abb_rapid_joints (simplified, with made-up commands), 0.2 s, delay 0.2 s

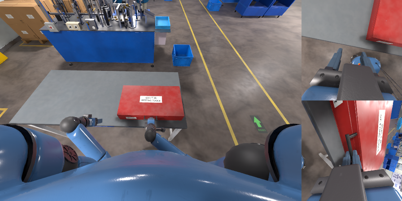R joints -53 -14 107 -39 -68 -29, 401 -4 888, 71 -2 -70, 70 -1 71, 10. L joints 43 -13 137 17 -105 -36, 349 380 1006, 42 0 -91, 0 -100 0, 59. Torso joints 759. Base. Head 0 58. Camera 99 0 1671, 53 0 -85, 0 -100 0
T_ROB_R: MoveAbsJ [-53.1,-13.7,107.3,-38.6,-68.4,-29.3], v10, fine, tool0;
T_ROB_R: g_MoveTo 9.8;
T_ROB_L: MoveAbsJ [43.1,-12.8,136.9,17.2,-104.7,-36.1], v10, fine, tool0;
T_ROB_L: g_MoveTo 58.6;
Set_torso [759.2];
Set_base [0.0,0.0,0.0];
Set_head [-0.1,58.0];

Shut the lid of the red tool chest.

T_ROB_R: MoveAbsJ [-53.1,-13.6,107.2,-38.6,-68.4,-29.3], v10, fine, tool0;
T_ROB_R: g_MoveTo 23.8;
Set_base [0.1,0.0,0.0];
